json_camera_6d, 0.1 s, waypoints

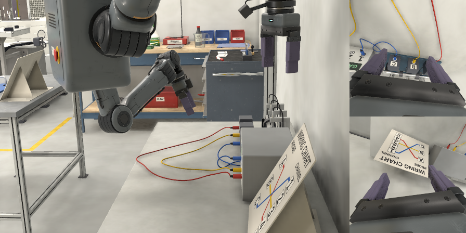R 253 -125 1164, 3 97 26, -37 -23 90, 94. L 64 -32 1911, 41 89 21, 9 -27 96, 94. Base. Camera 643, -3 -97 -26
{"right": {"position": [0.253, -0.125, 1.164], "rotation": [-0.929, 0.126, -0.347, -0.367, -0.229, 0.901], "gripper": 0.094}, "left": {"position": [0.064, -0.032, 1.911], "rotation": [-0.908, 0.372, 0.194, 0.093, -0.272, 0.958], "gripper": 0.094}, "base": [0.000, 0.000, 0.000]}

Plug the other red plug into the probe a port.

{"right": {"position": [0.252, -0.126, 1.164], "rotation": [-0.929, 0.126, -0.347, -0.367, -0.229, 0.901], "gripper": 0.094}, "left": {"position": [0.042, -0.029, 1.872], "rotation": [-0.907, 0.368, 0.202, 0.107, -0.264, 0.959], "gripper": 0.094}, "base": [0.000, 0.000, 0.000]}
